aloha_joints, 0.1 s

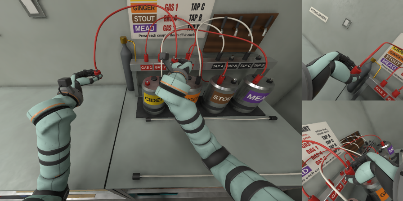R joints 59 8 -22 112 0 -114 156, 637 -112 325, 94 29 -20, 30 -95 3, 17, tips 13 23 104, 18 52 105, 4 54 105. L joints 36 19 3 135 27 -85 126, 581 189 310, 77 -62 -13, -63 -77 -4, 18, tips 13 -24 104, 18 -55 105, 3 -55 104. Torso joints 177. Base. Head 0 32. Camera 216 -17 535, 70 1 -71, 0 -100 -1
[0.620, 0.335, 0.046, 2.362, 0.479, -1.491, 2.194, 0.22, 0.013, -0.024, 0.104, 0.018, -0.055, 0.105, 0.003, -0.055, 0.104, 1.034, 0.137, -0.376, 1.958, -0.007, -1.993, 2.719, 0.21, 0.013, 0.023, 0.104, 0.018, 0.052, 0.105, 0.004, 0.054, 0.105, 0.177, 0.000, 0.000, 0.000, -0.001, 0.557]

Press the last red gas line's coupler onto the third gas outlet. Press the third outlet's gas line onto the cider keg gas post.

[0.635, 0.304, -0.014, 2.328, 0.407, -1.433, 2.190, 0.04, 0.014, -0.036, 0.102, 0.017, -0.048, 0.103, 0.003, -0.050, 0.103, 1.075, 0.158, -0.377, 1.877, 0.004, -1.954, 2.747, 0.03, 0.014, 0.036, 0.100, 0.017, 0.043, 0.102, 0.004, 0.050, 0.104, 0.176, 0.000, 0.000, 0.001, -0.002, 0.558]
